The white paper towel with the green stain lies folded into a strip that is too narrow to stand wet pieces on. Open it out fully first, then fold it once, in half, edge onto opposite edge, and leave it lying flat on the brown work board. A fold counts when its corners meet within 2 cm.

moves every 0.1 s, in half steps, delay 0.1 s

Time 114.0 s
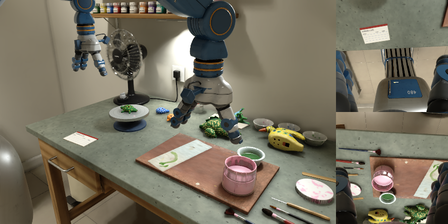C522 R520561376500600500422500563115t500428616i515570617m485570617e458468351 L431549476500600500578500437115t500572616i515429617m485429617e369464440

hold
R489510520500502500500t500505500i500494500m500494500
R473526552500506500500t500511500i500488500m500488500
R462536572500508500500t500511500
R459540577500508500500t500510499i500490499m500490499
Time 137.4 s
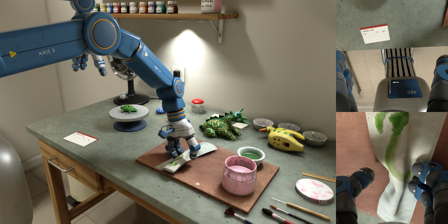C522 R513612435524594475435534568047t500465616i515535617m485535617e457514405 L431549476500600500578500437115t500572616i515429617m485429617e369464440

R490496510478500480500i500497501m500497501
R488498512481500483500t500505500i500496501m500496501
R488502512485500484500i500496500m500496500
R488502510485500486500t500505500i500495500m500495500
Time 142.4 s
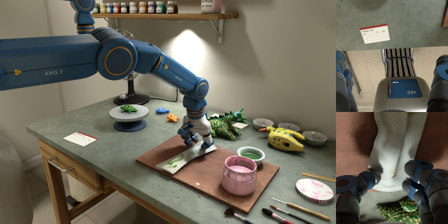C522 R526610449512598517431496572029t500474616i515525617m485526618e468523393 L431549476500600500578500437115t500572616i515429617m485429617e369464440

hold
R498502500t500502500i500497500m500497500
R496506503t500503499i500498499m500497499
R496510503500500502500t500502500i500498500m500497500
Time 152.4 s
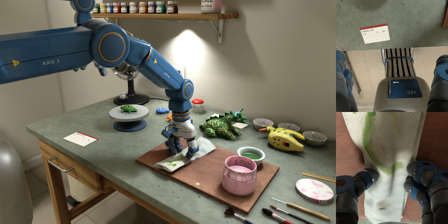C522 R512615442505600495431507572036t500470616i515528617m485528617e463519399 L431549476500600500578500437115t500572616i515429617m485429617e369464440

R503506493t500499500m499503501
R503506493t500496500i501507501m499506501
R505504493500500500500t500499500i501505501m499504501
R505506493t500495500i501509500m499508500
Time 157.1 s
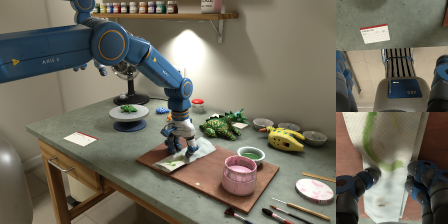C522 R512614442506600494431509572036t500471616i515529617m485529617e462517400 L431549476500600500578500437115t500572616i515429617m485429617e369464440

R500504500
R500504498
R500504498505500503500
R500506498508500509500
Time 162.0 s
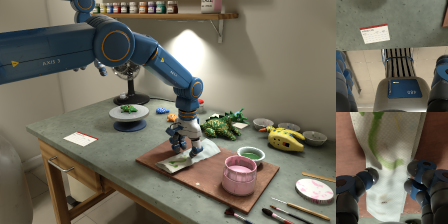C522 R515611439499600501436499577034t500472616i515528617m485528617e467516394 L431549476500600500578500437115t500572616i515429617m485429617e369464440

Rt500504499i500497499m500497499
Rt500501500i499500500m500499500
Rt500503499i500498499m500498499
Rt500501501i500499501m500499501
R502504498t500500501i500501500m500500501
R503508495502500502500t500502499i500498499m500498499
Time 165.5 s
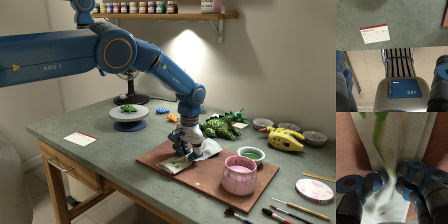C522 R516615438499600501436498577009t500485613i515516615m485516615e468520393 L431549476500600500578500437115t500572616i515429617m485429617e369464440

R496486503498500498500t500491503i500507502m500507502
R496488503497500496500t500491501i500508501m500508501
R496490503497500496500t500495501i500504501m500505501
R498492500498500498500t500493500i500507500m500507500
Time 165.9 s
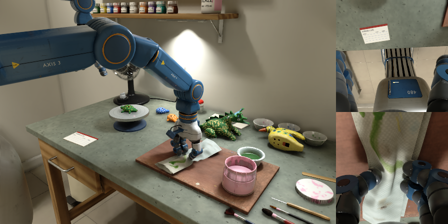C522 R515613439500600500436500577026t500475616i515524617m485524617e467517394 L431549476500600500578500437115t500572616i515429617m485429617e369464440

R498496500498500498500
hold
R500500500
hold
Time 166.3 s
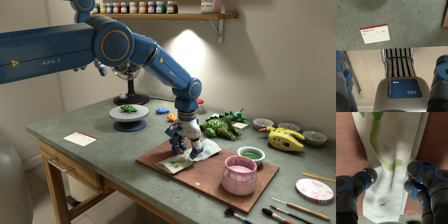C522 R515612439501600499436502577038t500468616i515529617m485529617e466517395 L431549476500600500578500437115t500572616i515429617m485429617e369464440

R500500500
hold
hold
R498502500498500498500t500503500i500498500m500498500
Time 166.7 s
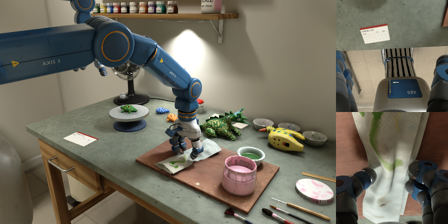C522 R515612439501600499436502577040t500468616i515530617m485530617e466517395 L431549476500600500578500437115t500572616i515429617m485429617e369464440

R496506503495500495500
R496508503495500495500t500502500
R498508500495500497500t500503499i500498499m500498499
R500508500t500507497i500494498m500494498
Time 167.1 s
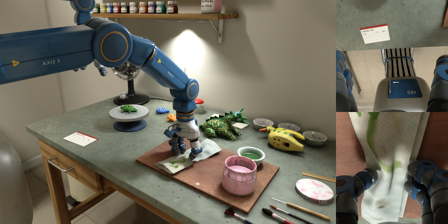C522 R515613439504600496436506576036t500470616i515529617m485529617e465518397 L431549476500600500578500437115t500572616i515429617m485429617e369464440

R500508500t500501500i500499500m500499500
R500508498502500502500t500503500i500498500m500498500
R498506498505500503500t500497501i500502501m500502501
R500506498505500505500t500497501m500502501
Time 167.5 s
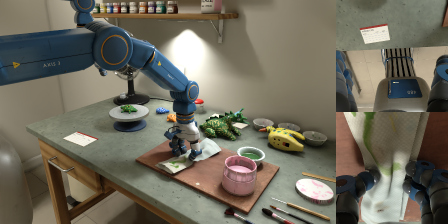C522 R515615440504600496436505576030t500473615i515526616m485526616e465519397 L431549476500600500578500437115t500572616i515429617m485429617e369464440

R500506498t500497501i500503502
Rm500503502
Ri500503502m500504502
Rt500497501i500504502
hold
Ri500505502m500505502
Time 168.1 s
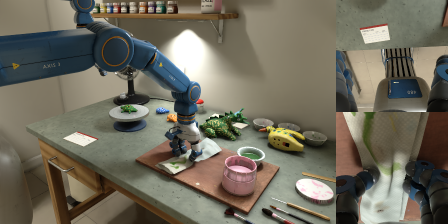C522 R515615439502600498436503577033t500471616i515526617m485526617e466520396 L431549476500600500578500437115t500572616i515429617m485429617e369464440

R498508500
Rt500496501i500508502m500507502
R500508498m500508501
R499508496500500502500t500496500i500509501m500509501
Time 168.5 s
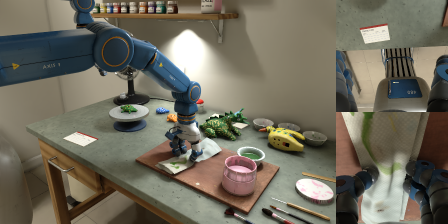C522 R515615439502600498436503577035t500469616i515527617m485527617e466520396 L430549476500600500578500437115t500572616i515429617m485429617e369464440

R499508496t500494500i500512501m500511501
R501508496t500496500
R501508496500500500500t500492500i500513501m500512501
R499508496502500502500i500512501m500511501
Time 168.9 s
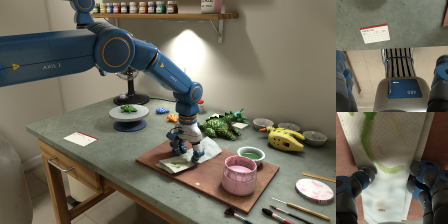C522 R516615438501600499436502577045t500465616i515533617m485533617e466520395 L431549476500600500578500437115t500572616i515429617m485429617e369464440

R499508496t500492499i500513500m500513500
R500508498i500512500
R500508498t500495500
Rt500502500i500500501m499500500
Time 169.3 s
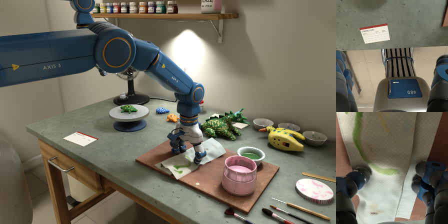C522 R517615438501600500436500577059t500458615i515540617m485540617e467520394 L431549476500600500578500437115t500572616i515429617m485429617e369464440

Rt500509499i500493500m500493500
Rt500513498i500489499m500489499
Rt500514497i500489498m500488498
Ri500490499
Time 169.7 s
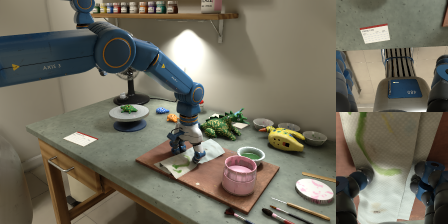C522 R516615438500600500436500577048t500466615i515537617m485536617e467520394 L430549476500600500578500437115t500572616i515429617m485429617e369464440

Rt500505499m500494499
Rt500501501i500495500m500498500
Rt500498502i500497501m500500502
hold
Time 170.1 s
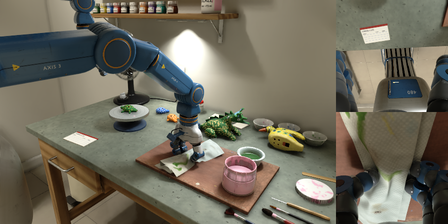C522 R516615438500600500436500577036t500472613i515531616m485529615e467520394 L430549476500600500578500437115t500572616i515429617m485429617e369464440

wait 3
Ri500499500
Rt500498501
Rt500497501m500502500
R503506493t500494502i500503501m500505501
R504508491500498500500t500492501i500505500m500507500
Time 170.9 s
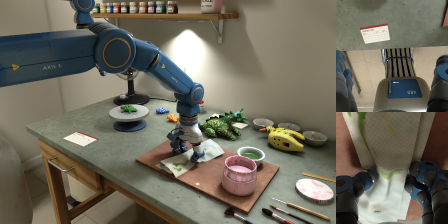C522 R516615438500600500436500577037t500471615i515531617m485529617e467520394 L430549476500600500578500437115t500572616i515429617m485429617e369464440

R506508491t500486501i500511500m500512500
R504508491500500500500t500491501i500504500m500506500
R504508491t500486501i500510501m500511501
R504508491t500490501i500505501m500506501
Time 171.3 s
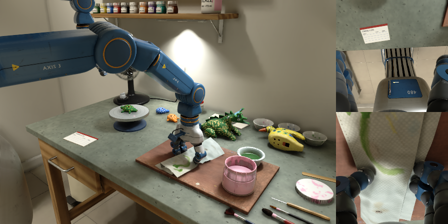C522 R517615437500600501435500576050t500464615i515537617m485537617e468520393 L430549476500600500578500437115t500572616i515429617m485429617e369464440

R504508491500500502500t500483500i500511500m500512500
R505508493t500489500i500507500m499508500
R504508491t500484499i500513500m499514499
R503508491t500489500i500509500m499509500
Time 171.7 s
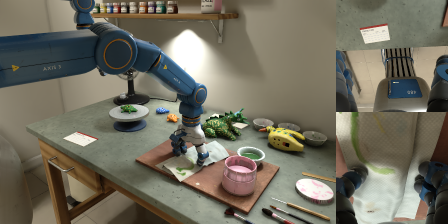C522 R518615436500600501435499576069t500453615i515544617m485544617e468520392 L430549476500600500578500437115t500572616i515429617m485429617e369464440

R503508493t500486499i500514500m499514499
R501508496t500496500m500511499
R500508498t500497500i500514499m500513499
R500508498i500516498m500509499
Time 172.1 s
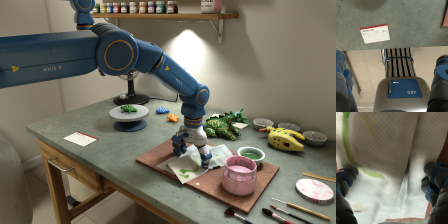C522 R519615434499600501435499576090t500441615i515551617m484556617e469521391 L431549476500600500578500437115t500572616i515429617m485429617e369464440

R499508496t500500501i500515498m500501501
Rt500497501i500515498m500500501
R500506498i500501500m500498501
R498506498t500494500i500497501m500501500
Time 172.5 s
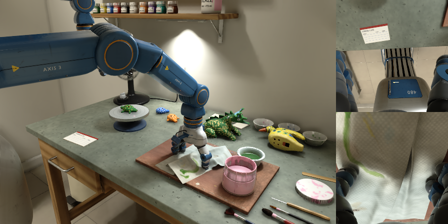C522 R519615434500600501435499576100t500441616i515567616m485561617e469521391 L430549476500600500578500437115t500572616i515429617m485429617e369464440

R498506498t500494500m500502501
R498506500t500491499i500499501m500505500
R498506500t500491499m500506500
R498506500t500491498i500503501m500507500
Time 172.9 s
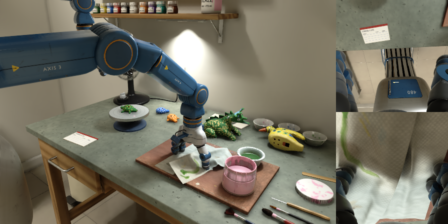C522 R519615435500600501435500576105t500435616i515564617m485563617e469521392 L430549476500600500578500437115t500572616i515429617m485429617e369464440

R498506498t500492498
R496506499t500492497i500505500m500506499
R494504503m500505499
Rt500498499i501505500m501506499
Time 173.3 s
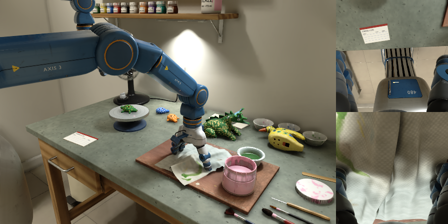C522 R519616435500600501435499576115t500426614i515567617m484569617e469521392 L431549476500600500578500437115t500572616i515429617m485429617e369464440

R496504503t500502501i501504499
Rt500503502m501500500
Rt500503502m500497501
Rt500504502
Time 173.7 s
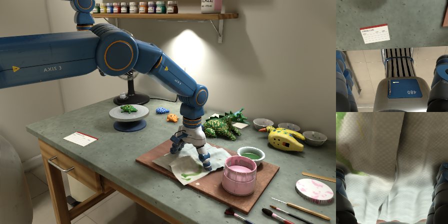C522 R518616435499600501435499576115t500425614i515572617m485573616e469521392 L431549476500600500578500437115t500572616i515429617m485429617e369464440

Ri500502499
Rt500504502
Rt500504502i500501498
Ri500499499
R496500501t500504502i500499499m499499501
R496492501i500498498m499498501
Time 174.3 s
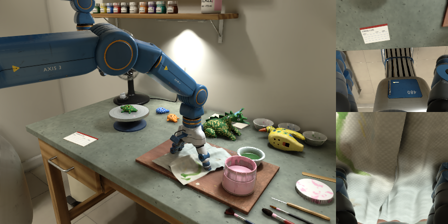C522 R518616435500600501435499576115t500427615i515572617m485571617e468521392 L431549476500600500578500437115t500572616i515429617m485429617e369464440

R498484500i500499500m500498501
R500478500t500505502i500497500m500496501
R497476496t500508503i500495502m500493502
R497476494500498500500t500512504i500491503m500490503
